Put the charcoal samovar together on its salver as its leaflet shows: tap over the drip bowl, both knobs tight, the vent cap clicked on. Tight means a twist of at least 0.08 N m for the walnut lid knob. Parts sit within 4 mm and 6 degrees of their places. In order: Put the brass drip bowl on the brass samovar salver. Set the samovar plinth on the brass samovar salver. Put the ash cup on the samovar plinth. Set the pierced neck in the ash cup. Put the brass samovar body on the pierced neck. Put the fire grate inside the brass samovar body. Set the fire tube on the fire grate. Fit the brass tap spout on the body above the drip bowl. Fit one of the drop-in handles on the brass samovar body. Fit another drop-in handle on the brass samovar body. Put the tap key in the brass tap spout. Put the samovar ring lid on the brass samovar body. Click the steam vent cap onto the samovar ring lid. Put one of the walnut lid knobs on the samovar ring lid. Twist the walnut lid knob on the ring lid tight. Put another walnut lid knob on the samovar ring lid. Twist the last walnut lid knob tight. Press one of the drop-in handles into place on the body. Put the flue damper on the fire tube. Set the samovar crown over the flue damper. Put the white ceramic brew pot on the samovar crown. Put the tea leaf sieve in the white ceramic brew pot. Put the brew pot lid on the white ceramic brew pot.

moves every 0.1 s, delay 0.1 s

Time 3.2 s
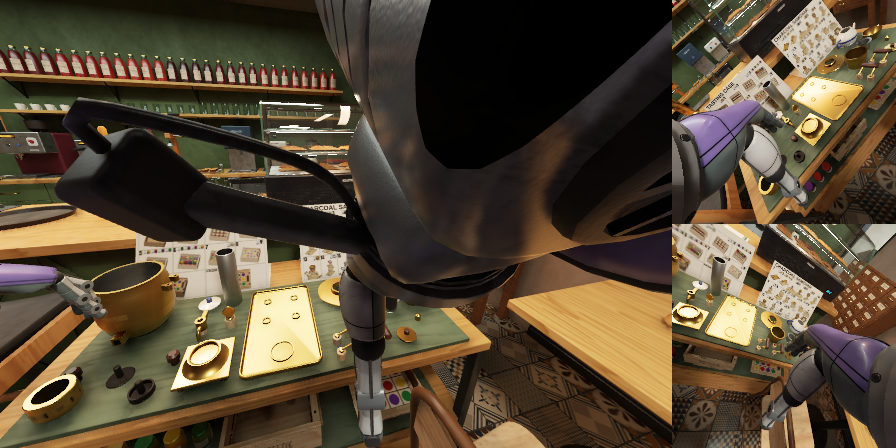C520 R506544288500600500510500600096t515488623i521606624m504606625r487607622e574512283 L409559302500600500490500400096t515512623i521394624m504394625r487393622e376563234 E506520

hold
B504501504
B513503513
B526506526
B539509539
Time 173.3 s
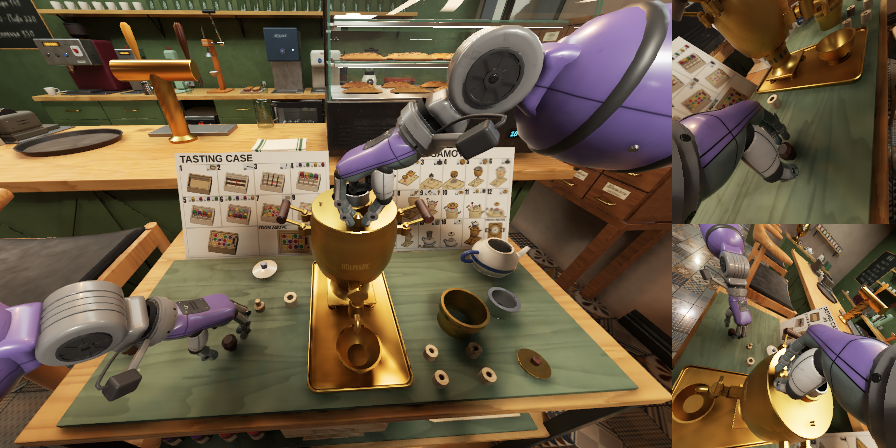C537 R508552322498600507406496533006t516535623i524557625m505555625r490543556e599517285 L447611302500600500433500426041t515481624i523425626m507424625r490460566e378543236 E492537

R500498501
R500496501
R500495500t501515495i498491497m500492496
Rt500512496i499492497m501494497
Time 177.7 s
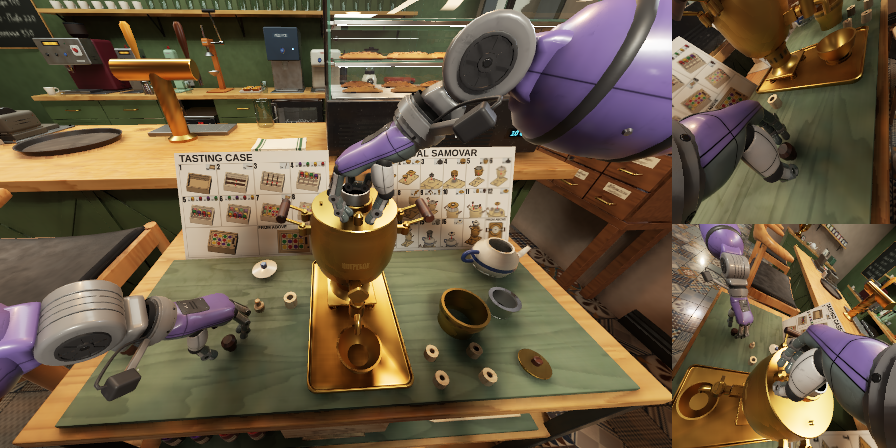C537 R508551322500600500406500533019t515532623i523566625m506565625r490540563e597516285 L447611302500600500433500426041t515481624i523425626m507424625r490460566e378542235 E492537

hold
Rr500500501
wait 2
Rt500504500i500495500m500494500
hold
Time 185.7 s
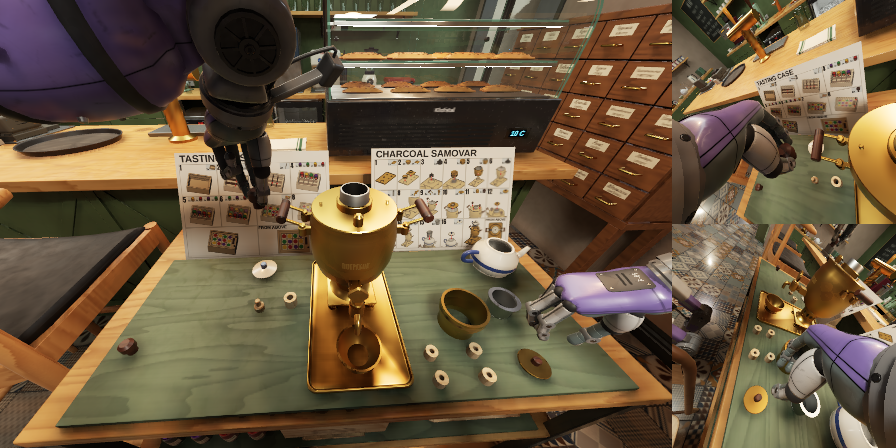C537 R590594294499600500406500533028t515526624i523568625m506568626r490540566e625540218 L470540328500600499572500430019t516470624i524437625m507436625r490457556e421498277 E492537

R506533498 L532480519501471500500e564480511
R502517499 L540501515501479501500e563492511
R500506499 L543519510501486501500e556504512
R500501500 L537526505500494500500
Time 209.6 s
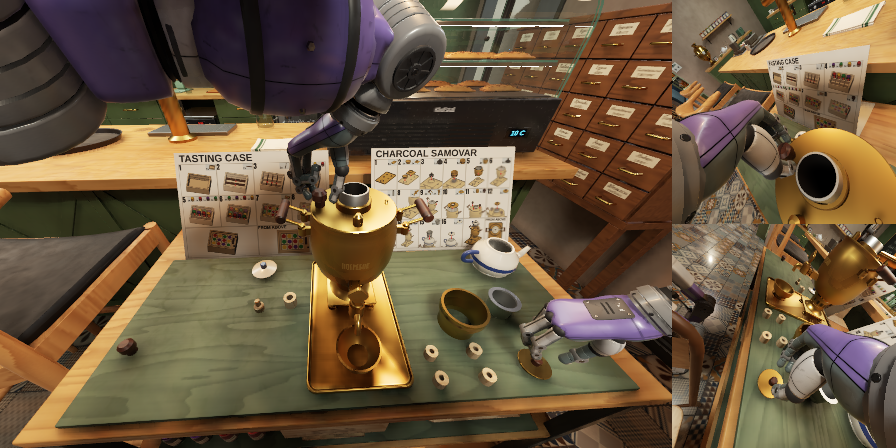C537 R591603293500600500406500533028t515526624i523568625m506568626r490540566e625540218 L493548335500600500591500458029t515476624i524431625m506431626r490460565e451499285 E492537

L500500499500500501500
hold
hold
Lt500497500i500502500m501503500
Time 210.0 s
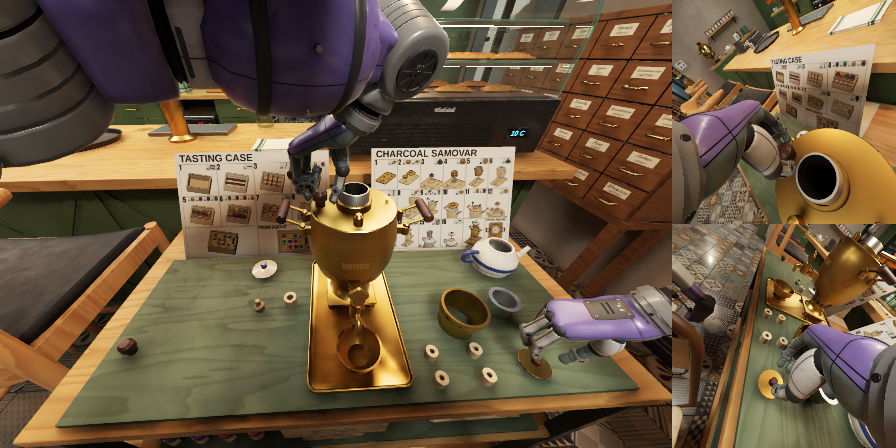C537 R591603293500600500406500533028t515526624i523568625m506568626r490540566e625540218 L493548335500600500591501458029t515476624i524431625m506431626r490460566e452499285 E492537

Lt500495500i500505500m501506500
Lt500495500
Lt500495500i500505500m500501499
Lt501497499i499501499m499503498
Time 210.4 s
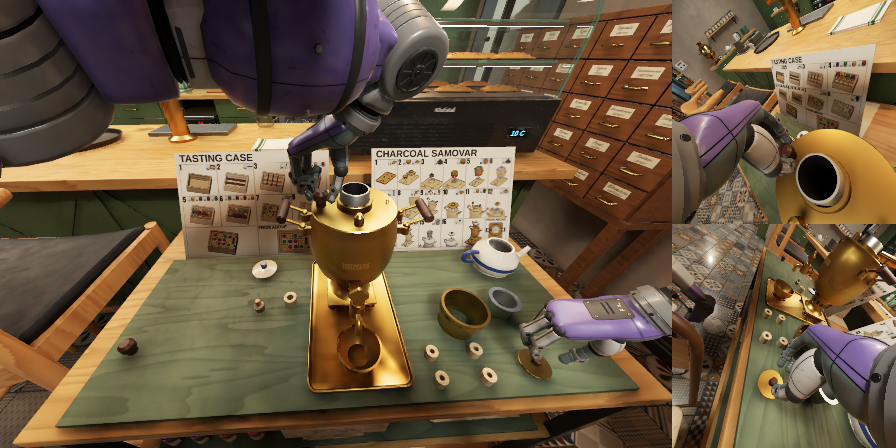C537 R591603293500600500406500533028t515526624i523568625m506568626r490540566e625540218 L493548335500600500591501458021t515471625i524435626m506434625r490460566e452499285 E492537

Lt501495498i499502499m499504498r500500497
L500500500500502500500t501497499i499501499
L500500500500513500500t500495499i500503499m500505499r500500497
L500500500500527499500r500500497e476492495
L499500499499542499500i500503500m500504499r500499498
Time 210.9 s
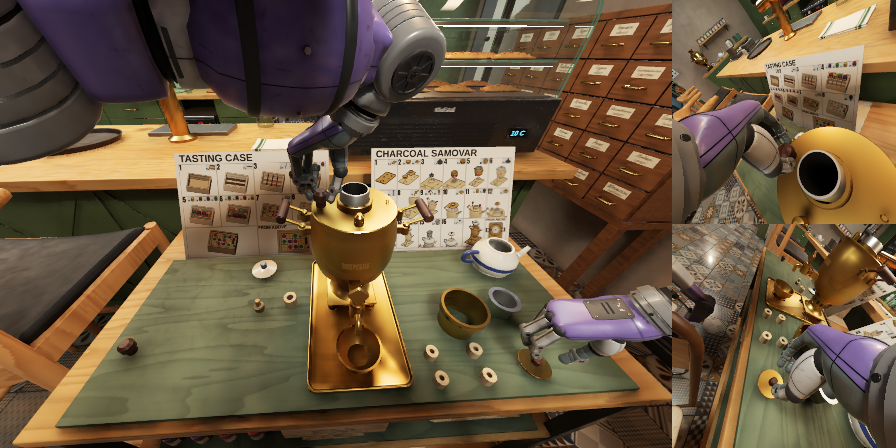C537 R591603293500600500406500533028t515526624i523568625m506568626r490540566e625540218 L493549335500600500581500442020t515471624i524435625m506436625r490460562e447498284 E492537

L499500499499554500500r500499498
L499500499500561500500e442508490
L499500499500561499500t499494499i499504499r500499498
L499500499499561499500t499493498e450521490
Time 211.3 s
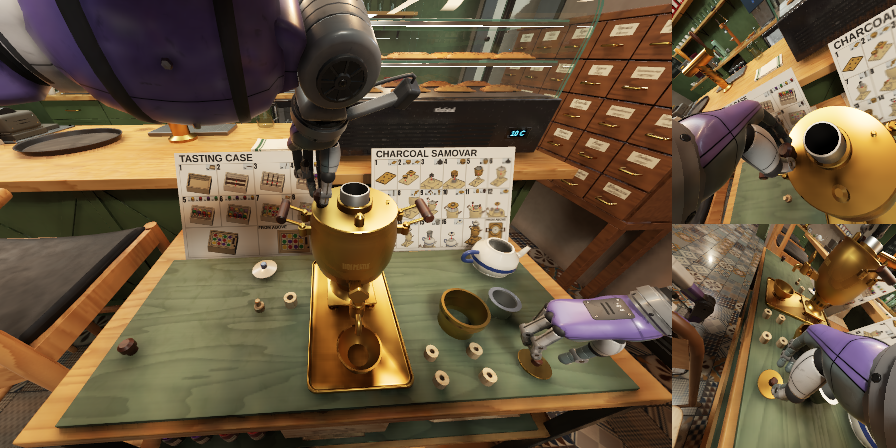C537 R591603293500600500406500533028t515526624i523568625m506568626r490540566e625540218 L492549335499600500513500401020t515470624i524435626m506436625r490459560e426501280 E492537

L499500500500558499500r500499498
L499500501500552499500
L499500501500541499500
L500500501500526499500
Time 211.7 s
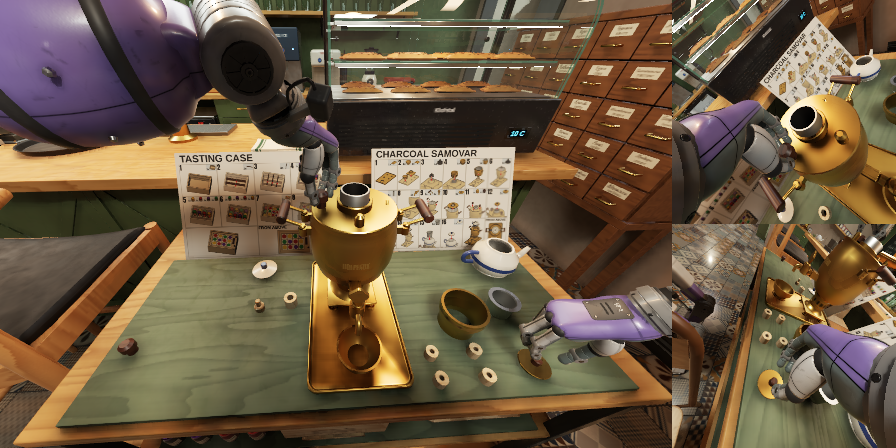C537 R591603293500600500406500533028t515526624i523568625m506568626r490540566e625540218 L492549335499600500443500418020t515470624i524435625m506436625r490458558e413511278 E492537

hold
Lt500494499
Lt500495499i500503499m501502499
Lt500496499i500502499r500500501
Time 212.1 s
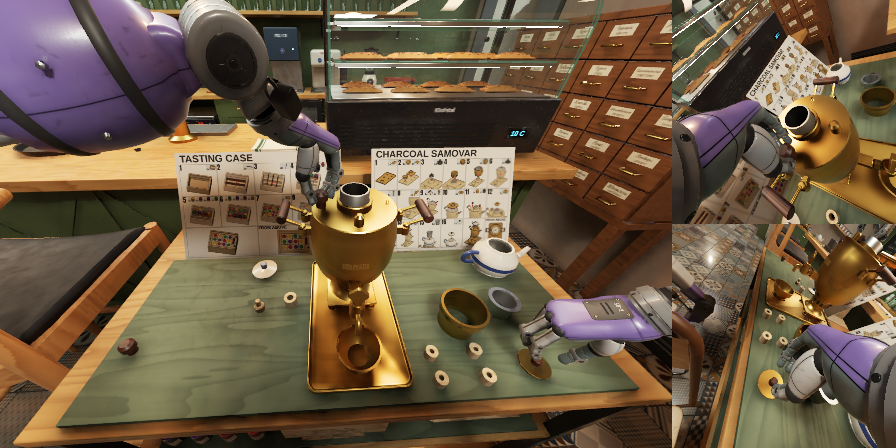C537 R591603293500600500406500533028t515526624i523568625m506568626r490540566e625540218 L492549335500600501436500423020t514471624i524436625m506436625r490458558e413513278 E492537

L500500500499498500500t500498500i500501500m500501500r500500501
L500500500500495500500t500500499i500499500m499500500r500500499e501493498
L500500500500480500500t500501500m499499500r500500499
L500500499500461501500t500501500i500498500m500498500
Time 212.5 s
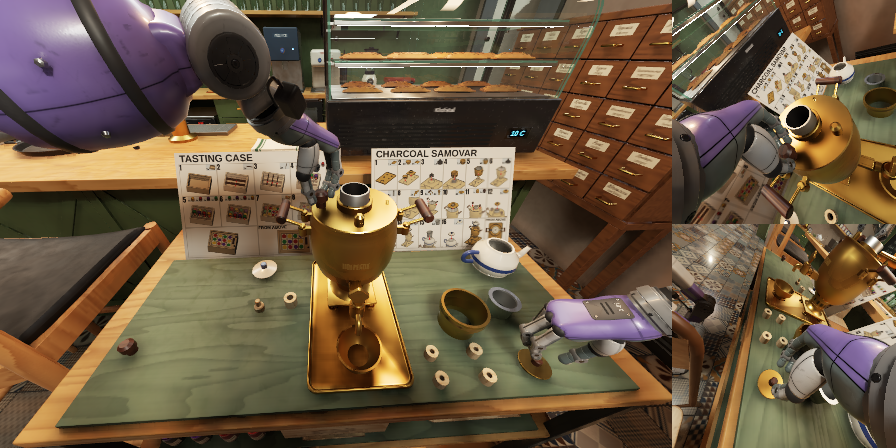C537 R591603293500600500406500533028t515526624i523568625m506568626r490540566e625540218 L492548335500600500445500416022t514472624i524435625m506435626r490458558e413510278 E492537

L501500499500446501500t500502500i500497500m500497500
L502500500500441500500t500503500i499497500m500497500e540472507
L502500501501438500500
L501500501501437501500i500499500m500498500r500501503
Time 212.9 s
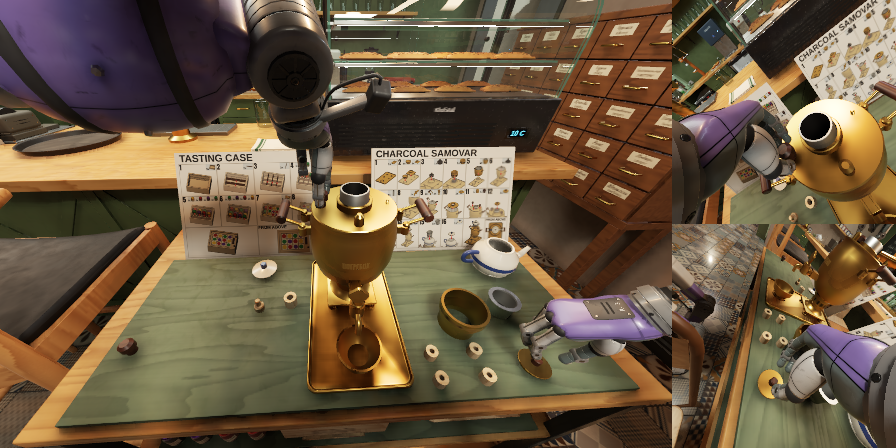C537 R591603293500600500406500533028t515526624i523568625m506568626r490540566e625540218 L492549335501600499522499403028t514475624i523431625m506432626r490458558e428500280 E492537

L501500501500436501500t501501500r500501505e561491511
L501500501500436501500r500502506
L501499500500450501500r500501505
L501500499500475501500
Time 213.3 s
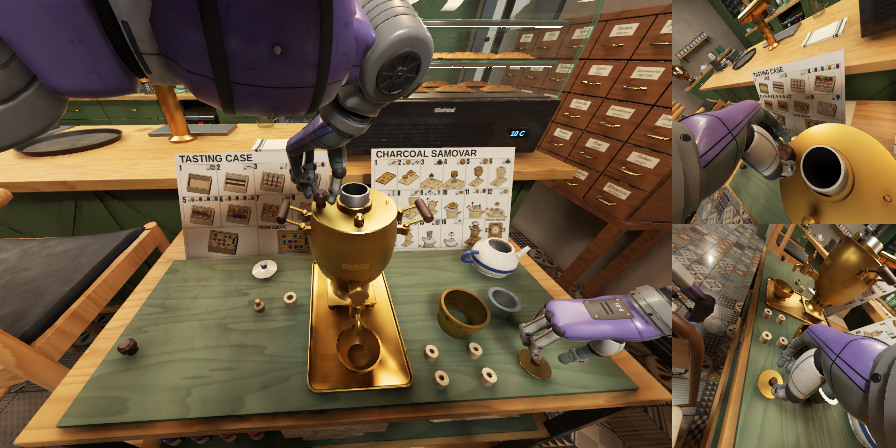C537 R591603293500600500406500533028t515526624i523568625m506568626r490540566e625540218 L493549335501600500587500451029t515475624i524431625m506431626r490460564e450499284 E492537

Lr500500502
L499501499500499501500
hold
L501500500
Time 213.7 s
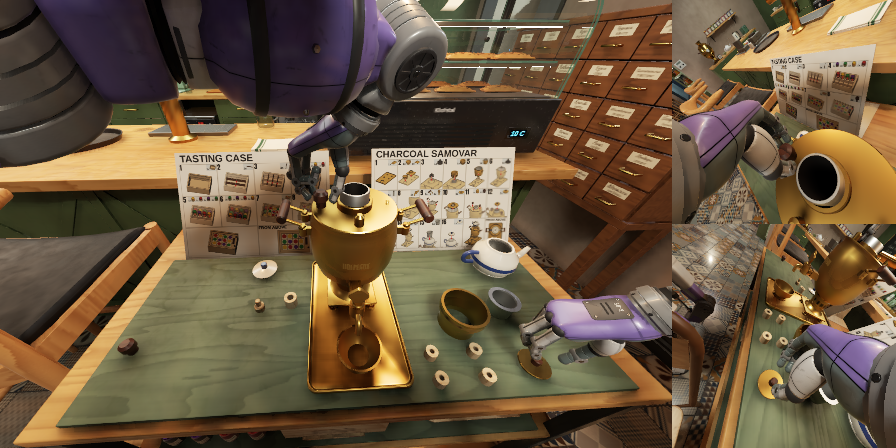C537 R591603293500600500406500533028t515526624i523568625m506568626r490540566e625540218 L493549335500600500591500458029t515475624i524431625m506431626r490460566e452499285 E492537

Lt500496500i500505500m501505500
hold
Lt500496500i500505500m500506500
Lt500496500i500504500m500501499
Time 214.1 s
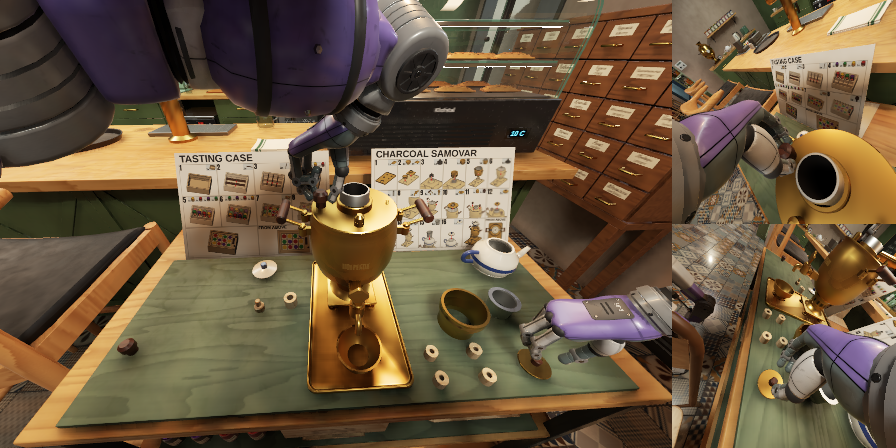C537 R591603293500600500406500533028t515526624i523568625m506568626r490540566e625540218 L493549335500600500591501458022t515472624i524435626m506435626r490460566e452499285 E492537

Li499500500
Li499502499m500503498
Lt501495498i499504498m500506498r500500497
Lt500496499i500504499m500506499
L500500500500507500500i500504499r500500497
L500500500500521500500t500495499r500500497e482494496
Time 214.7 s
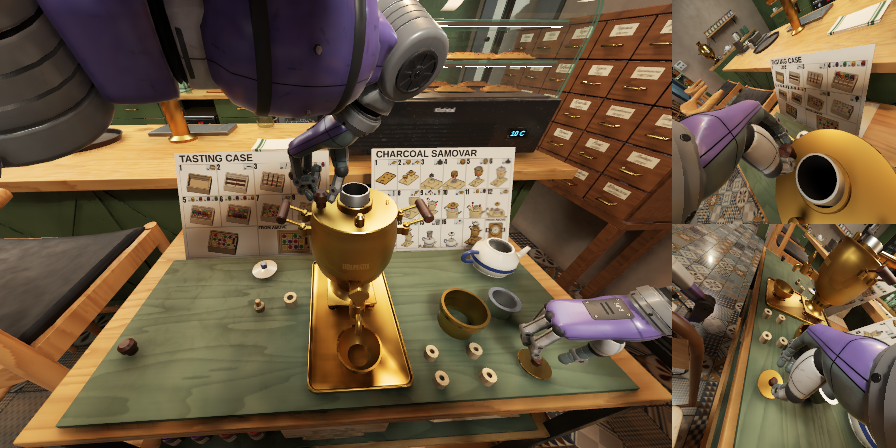C537 R591603293500600500406500533028t515526624i523568625m506568626r490540566e625540218 L493549335500600500589500455020t515471624i524437625m507436625r490460563e451499284 E492537

L500501500499537500500
L500501499499551500500r500500497e453497492
L499500499499558499500t501493499r500499498
L499500499500561499500r500499498e442511489
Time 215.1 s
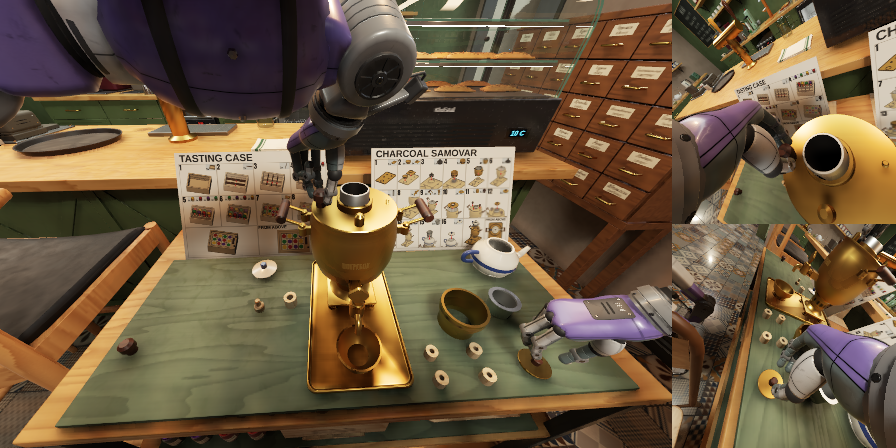C537 R591603293500600500406500533028t515526624i523568625m506568626r490540566e625540218 L493549335499600499542500409020t515471624i524437625m507436626r490459559e434498282 E492537

L499501499500561499500
L499501499500559499500t499494498r500499498
L498501501499555499500e466526494
L499501501500546499500
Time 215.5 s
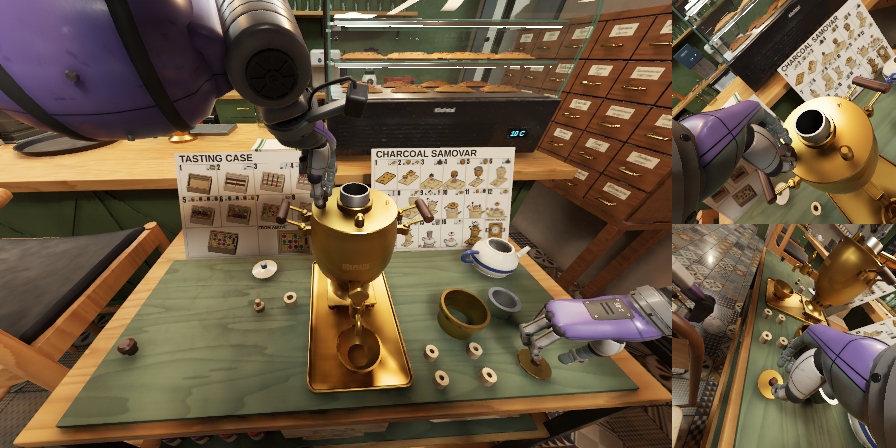C537 R591603293500600500406500533028t515526624i523568625m506568626r490540566e625540218 L492549335499600500461500408019t516471624i524437625m507436626r490458557e416507278 E492537

L499500501500532499500
L499500501500516499500
hold
hold
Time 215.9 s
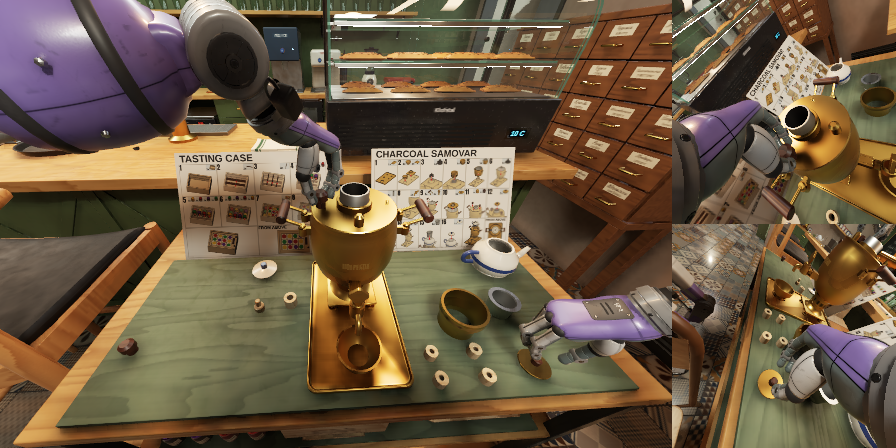C537 R591603293500600500406500533028t515526624i523568625m506568626r490540566e625540218 L492549335500600501435501424020t516471624i524437625m507436626r490458557e413512278 E492537

hold
L500500500499497500500t499496499i500502500m500502499
L500501500499492500500t500499500i500501500m500501500
L500501500500475501500t500501500i500499500m500499500
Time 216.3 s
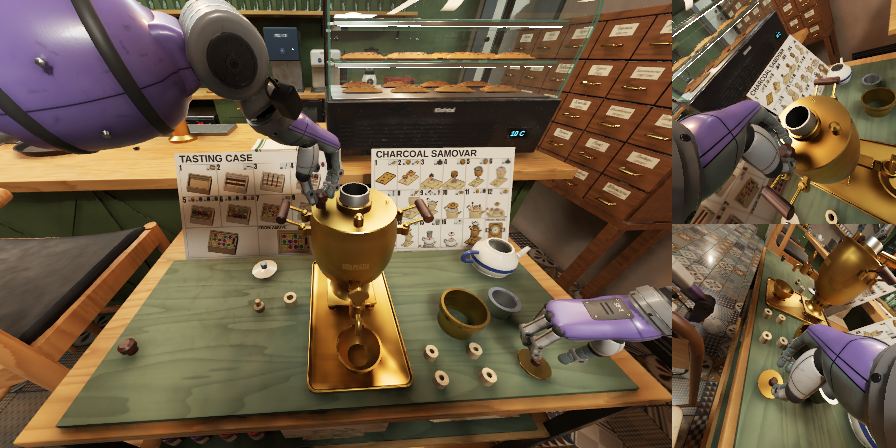C537 R591603293500600500406500533028t515526624i523568625m506568626r490540566e625540218 L492549335500600500439500421020t516472624i524437625m507436626r490458557e413512278 E492537

L500501499500457501500t500502500i500498500m500498500e517475500
L502500499500445500500t500502500i500498500m500498500
L502499500500439500500t500503500i500497500m500497500e543471507
L501499501500438501500m500497500
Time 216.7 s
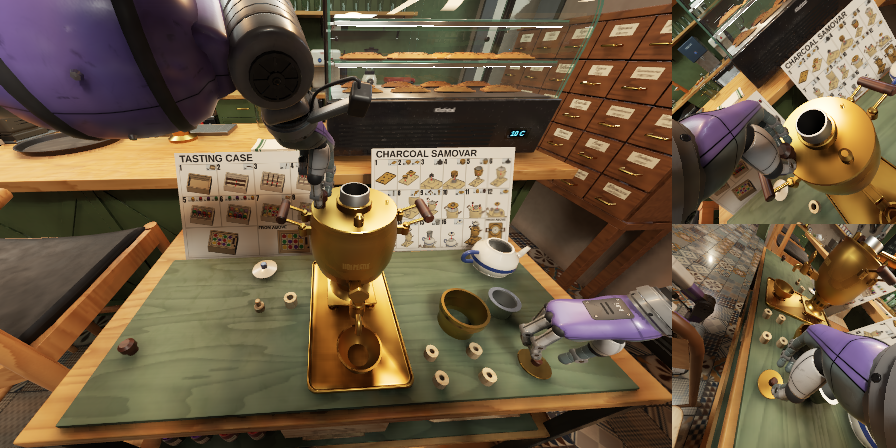C537 R591603293500600500406500533028t515526624i523568625m506568626r490540566e625540218 L492549335501600499506499400025t515474624i524434625m507433626r490458557e424501280 E492537

L501499501501438501500m500498500e558484510
L501500500501436501500i500499500r500501504
L501500500500438501500i499499500r500501505
L502500500500455501500i499499500r500501506
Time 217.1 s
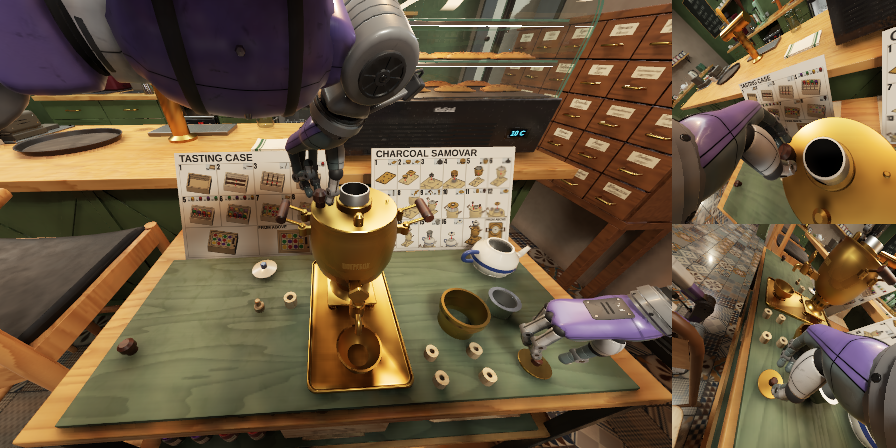C537 R591603293500600500406500533028t515526624i523568625m506568626r490540566e625540218 L492548335501600500581500441029t515475624i524432625m507431626r490459560e446498284 E492537

L502501499499478501500r500501505
L500501499i500499500
Lr500500502
L500500500t500499500i500501500m500502499r500500501
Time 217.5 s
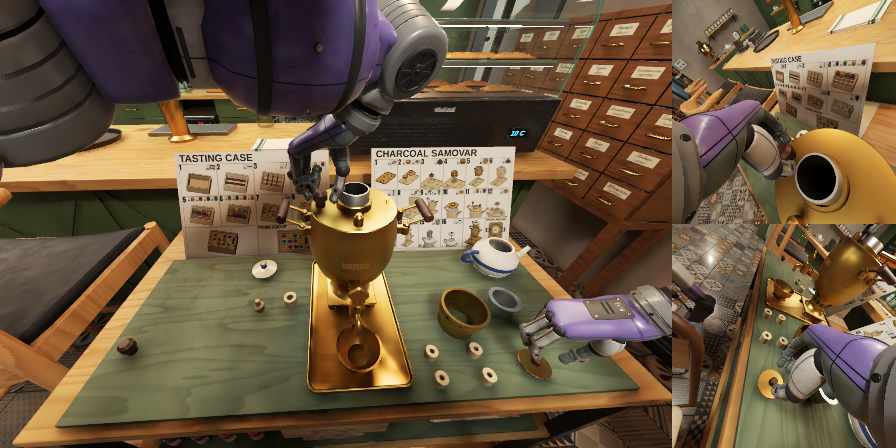C537 R591603293500600500406500533028t515526624i523568625m506568626r490540566e625540218 L493549335500600500591500458029t515475624i524431625m507431626r490460565e452499285 E492537

Lt500495500i500505500m500506499r500500501
hold
Lt500496500i500505500m499500500
Li500502500m500501500
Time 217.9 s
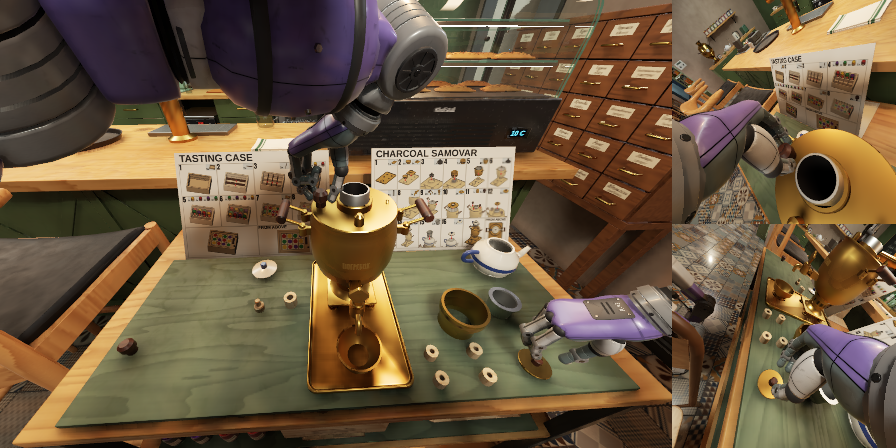C537 R591603293500600500406500533028t515526624i523568625m506568626r490540566e625540218 L493549335500600500591500458022t516471624i524435626m506434625r490460566e452499285 E492537

Lt500497499i500502499m500503499r500500499
Lm500503499r500500497
L500500500500510500500t500495499i499503499m500504499
L500500500500524500500r500500497
L499500499500540500500t500496499r500500497
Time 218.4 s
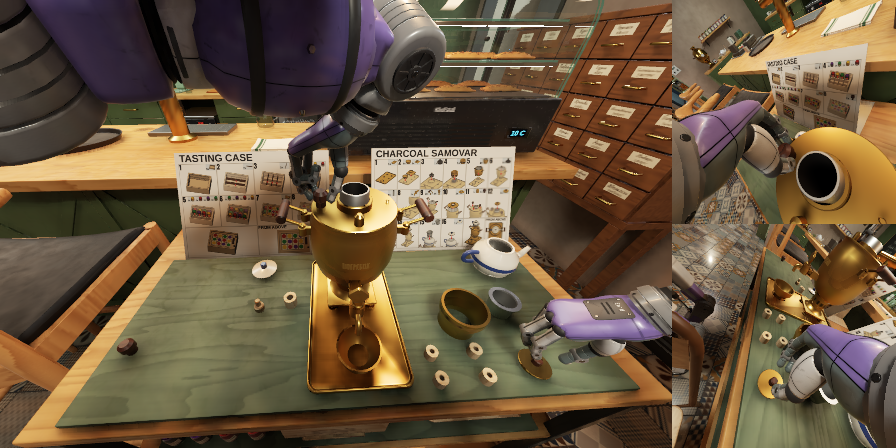C537 R591603293500600500406500533028t515526624i523568625m506568626r490540566e625540218 L493549335500600500583500445020t516471624i523436625m506435625r490460563e448499284 E492537

L499500499500553499500e449499492
L499500499500560499500t500495499r500499498
L499500499500561499500t500494499i500503500r500499498e444513489
L499500500500562500500i500504499
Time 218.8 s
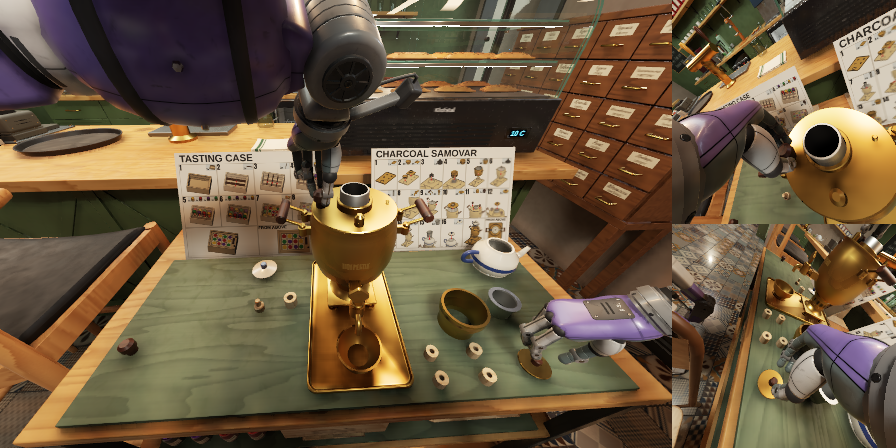C537 R591603293500600500406500533028t515526624i523568625m506568626r490540566e625540218 L493549335500600500518500402020t516471624i523436625m507435625r490459560e427501281 E492537

L498500500500561500500m500504499r500499498
L498500501500554499500t499494498e468526494
L498500501500545499500
L499500501500528499500
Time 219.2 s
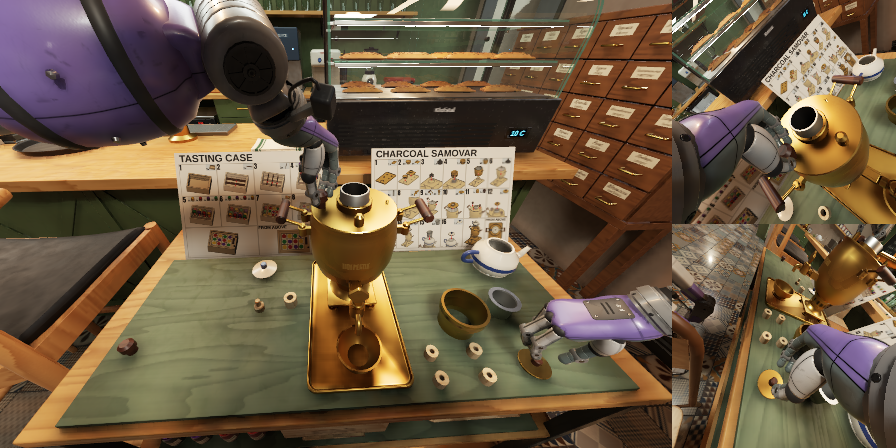C537 R591603293500600500406500533028t515526624i523568625m506568626r490540566e625540218 L492549335499600501444500417020t516471624i524436625m507435625r490458558e414511278 E492537

L500500501499512499500
Lt499494499i500502500m500503499r500500499
Lt499495499m500502499
Lt499496499i500501500r500500501
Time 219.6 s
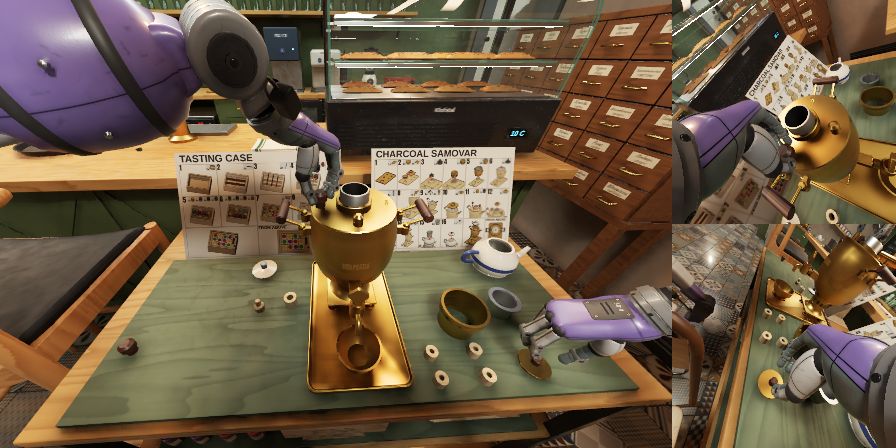C537 R591603293500600500406500533028t515526624i523568625m506568626r490540566e625540218 L492549335500600500435500424020t516471624i524436626m507436625r490458557e413513278 E492537

L500500500500498500500t500498500m500501500r500500501
L500500500500495500500t500500499i500500499m500500501
L500500500500481500500t500501500i500499500m500499500
L500501499500462500500t500502500i500498500m500498500e513477499
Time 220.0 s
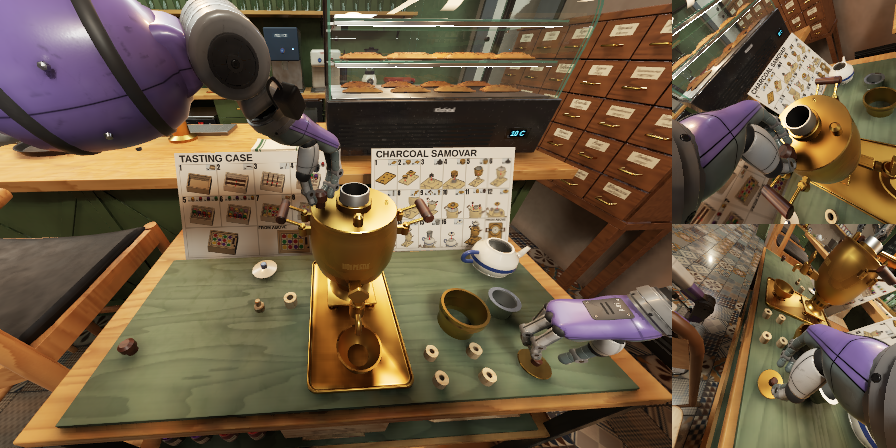C537 R591603293500600500406500533028t515526624i523568625m506568626r490540566e625540218 L492549335500600500445500417022t516472624i524436625m507435626r490458558e413511278 E492537

L501500499500448501500t500502500i500497500m500497499
L502500499500441501500t500503500i500497500m500497500
L502500500500437500500t500501500e550476510
L501500501501436501500t500501500i500498500m500498500
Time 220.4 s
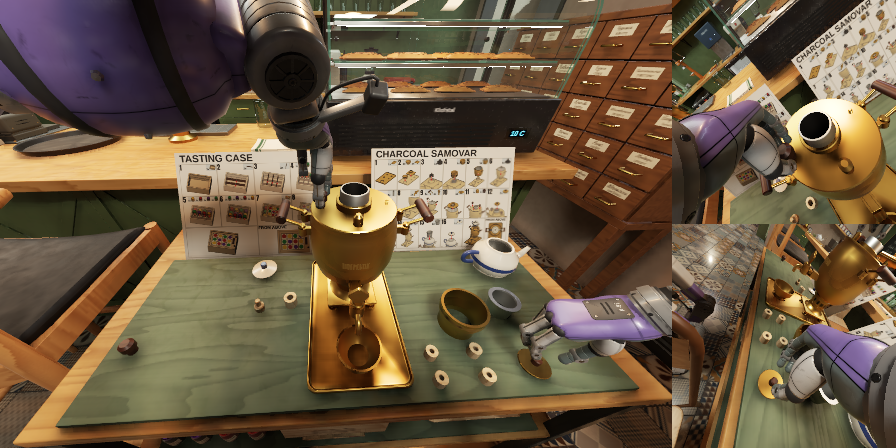C537 R591603293500600500406500533028t515526624i523568625m506568626r490540566e625540218 L492549335501600499520499402028t516475624i524432625m507431626r490458558e427501281 E492537

L501499501501436501500r500501504
L501500501500437501500r500501505e562498510
L501501500500448501500r500501505
L501500499500473501500r500501504
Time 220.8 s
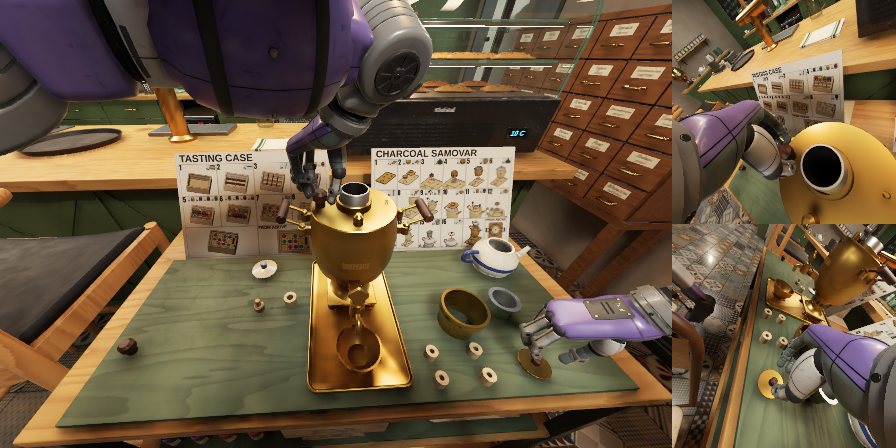C537 R591603293500600500406500533028t515526624i523568625m506568626r490540566e625540218 L493549335500600501587500451029t516475624i524431625m507430626r490459563e450499284 E492537

hold
Lm500501500
Lr500500501
Lt499496500i499505500m500505500
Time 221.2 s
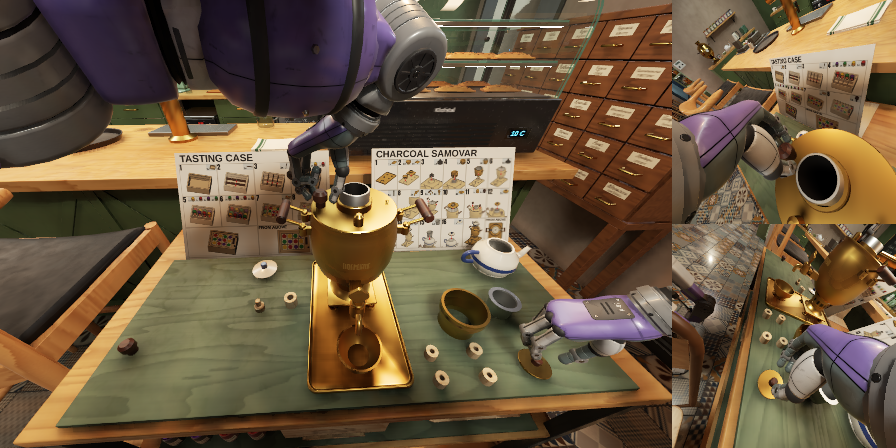C537 R591603293500600500406500533028t515526624i523568625m506568626r490540566e625540218 L493549335500600500591500457029t516475624i524431625m507431625r490460566e452499285 E492537

Lm500506500
Li500505500m500506500
Lt500496500i500499500m500500499
Lt500499500i500501500m500502499
Lt501495499i499503499m499504498r500500498
L500500500500506500500t501495498i499505499m499506498r500500497
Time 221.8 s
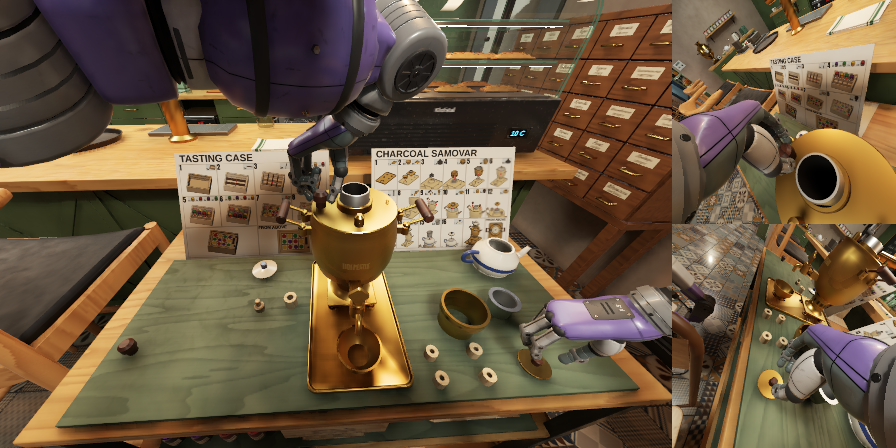C537 R591603293500600500406500533028t515526624i523568625m506568626r490540566e625540218 L493549335500600500590500457022t515471624i524435626m507434626r490460566e452499285 E492537

L500500500500519500500t501494498m500506498
L500500499500535500500i500504499r500500497
L499500499499549500500t499495499i500502499m500504499r500500497e455496492
L499500499499558500500t499496499
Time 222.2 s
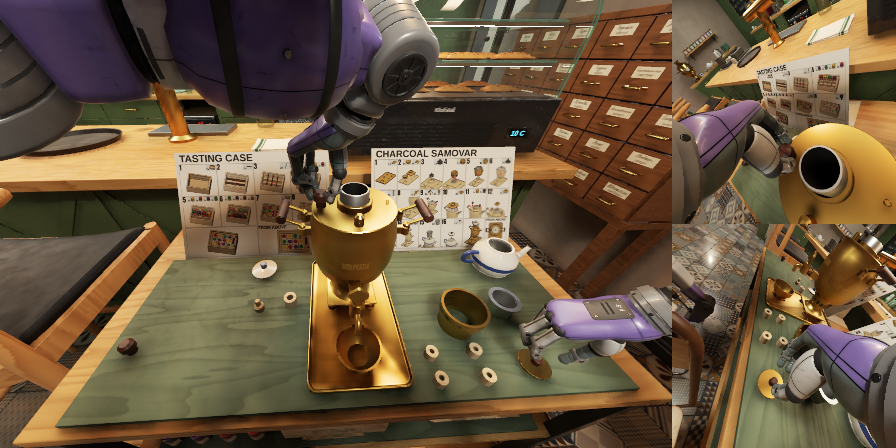C537 R591603293500600500406500533028t515526624i523568625m506568626r490540566e625540218 L493549335500600500571500429020t516471624i524436625m507436625r490460562e440498283 E492537

L499500499500562499500t498495499r500499498
L499500499500562499500i500503500r500499498e445519489
L499500500499563499500t499494499r500499498
L499500500499557499500r500499498
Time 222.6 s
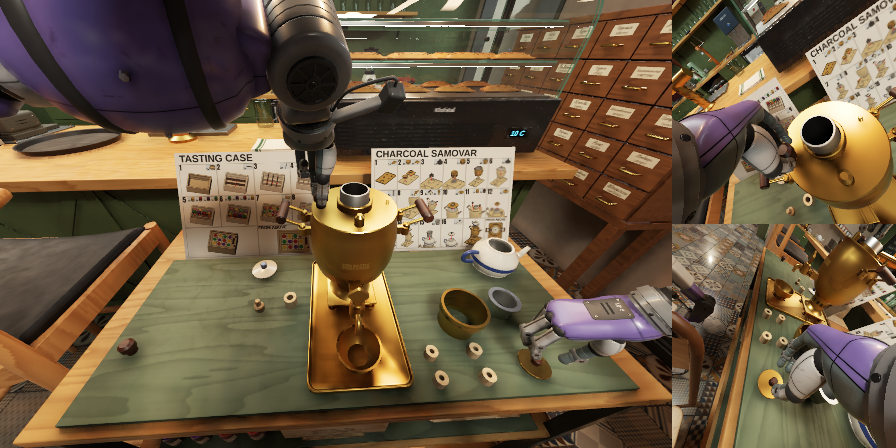C537 R591603293500600500406500533028t515526624i523568625m506568626r490540566e625540218 L493549335499600500491500400020t515471624i524436625m506436625r490459559e419505279 E492537

L498500501500547499500i499503499e478524497
L499500501501532499500
L499500501500517499500
Lt499495499
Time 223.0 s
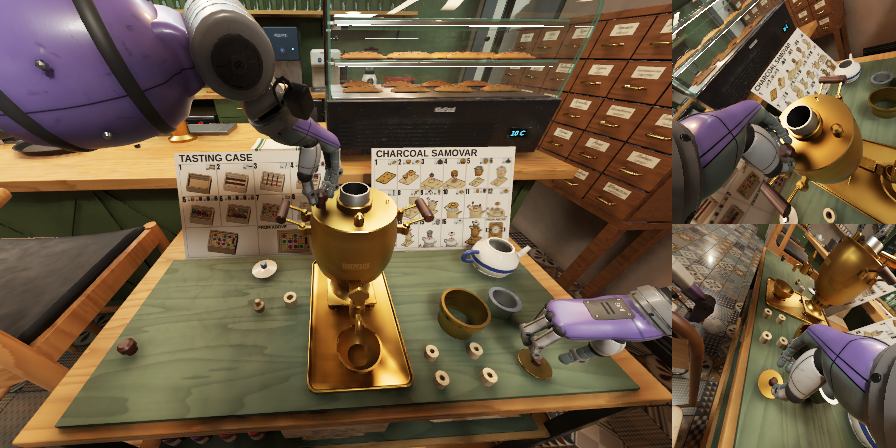C537 R591603293500600500406500533028t515526624i523568625m506568626r490540566e625540218 L492548335500600501437500423020t515471624i524436625m506436625r490458558e413512278 E492537

Lt499496499i500502499m500503499
Lr500500501
L500500500500499500500t499498500i500501500m500501500
L500500500500498500500t500499500i499500500m500501500r500500499
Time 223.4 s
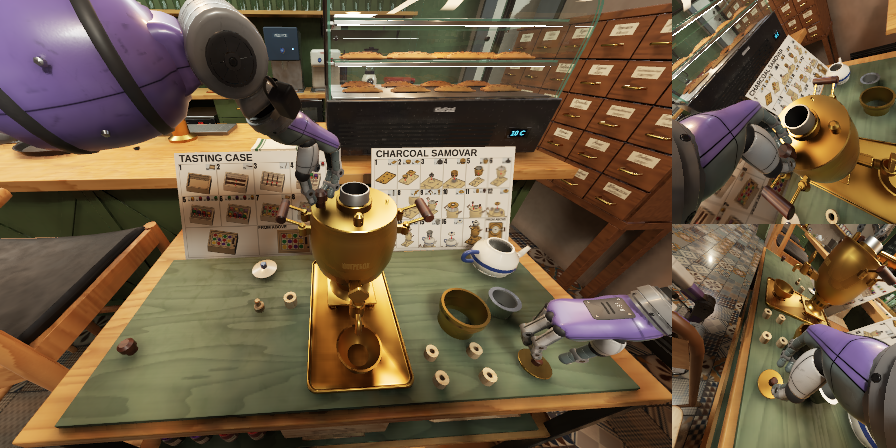C537 R591603293500600500406500533028t515526624i523568625m506568626r490540566e625540218 L492549335500600500436500423020t515471624i524436625m506436625r490458558e413512278 E492537

L500500500500494500500t500501500i500499500m500499500r500500499
L500501500500486500500t500501500i500498500m500498500
L500501499500473500500t500502500i500498500m500497500
L501500499500458500500t500503500i500497500m500497500e519475501
